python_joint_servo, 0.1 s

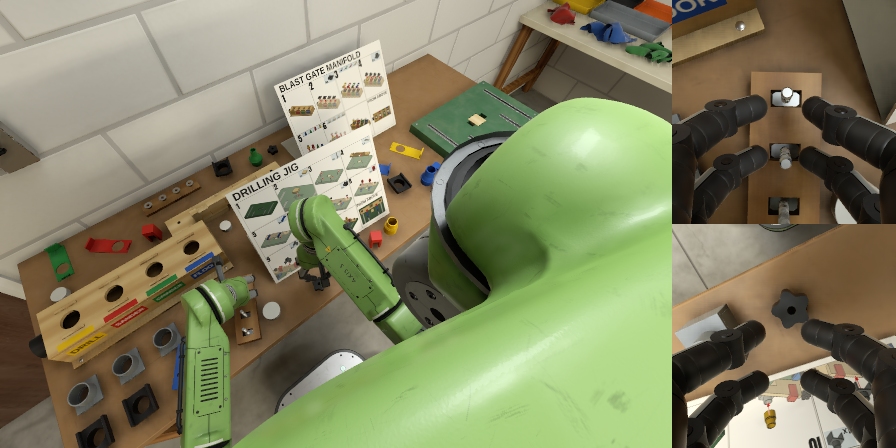R joints -4 -49 62 93 130 134 67, 330 -180 104, 0 0 -100, 39 92 0, 21, tips 19 -18 146, 18 19 147, -18 18 147, -18 -18 146. L joints -30 -34 48 85 151 87 -108, 433 14 65, 40 -16 -90, -38 -92 0, 20, tips 18 18 147, 18 -18 147, -18 -18 147, -18 18 147. Torso joints 846. Base. Camera 84 -42 816, 40 -31 -86, -61 -79 0
right.servo_j([-0.067, -0.858, 1.085, 1.624, 2.274, 2.345, 1.163])
right.gripper.move(0.021)
right.move_thumb(0.019, -0.018, 0.146)
right.move_index(0.018, 0.019, 0.147)
right.move_middle(-0.018, 0.018, 0.147)
right.move_ring(-0.018, -0.018, 0.146)
left.servo_j([-0.517, -0.599, 0.845, 1.484, 2.638, 1.525, -1.886])
left.gripper.move(0.020)
left.move_thumb(0.018, 0.018, 0.147)
left.move_index(0.018, -0.018, 0.147)
left.move_middle(-0.018, -0.018, 0.147)
left.move_ring(-0.018, 0.018, 0.147)
torso.move(0.846)
base.move(0.000, 0.000, 0.000)

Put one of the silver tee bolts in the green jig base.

right.servo_j([-0.068, -0.857, 1.084, 1.624, 2.274, 2.344, 1.164])
right.move_thumb(0.019, -0.019, 0.146)
right.move_index(0.018, 0.018, 0.147)
right.move_middle(-0.018, 0.018, 0.146)
right.move_ring(-0.018, -0.019, 0.146)
left.servo_j([-0.520, -0.591, 0.822, 1.473, 2.649, 1.490, -1.868])
